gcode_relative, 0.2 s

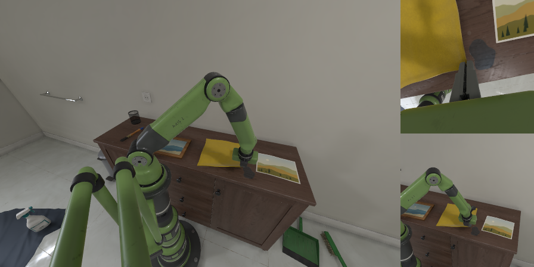R 455 -53 47, 26 20 -94, 71 -70 5, 2. Camera 38 -400 604, 35 74 -57, 90 -43 0

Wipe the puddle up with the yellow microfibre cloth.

G91 G1 X16.4 Y-24.9 Z4.4 A-2.1 B-1.4 C0.1 S0.8
